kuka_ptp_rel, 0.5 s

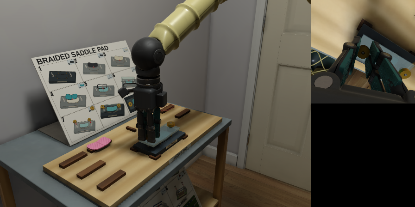R joints 116 53 44 126 88 61 66, 580 -250 77, 1 0 -100, 3 -100 0, 21. Torso joints 653. Camera 262 398 460, 39 -84 -37, -91 -41 0

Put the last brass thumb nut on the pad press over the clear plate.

PTP_REL {A1 -0.61, A2 0.24, A3 0.70, A4 -0.07, A5 -0.17, A6 0.62, A7 54.78}
GRIP(0.0)
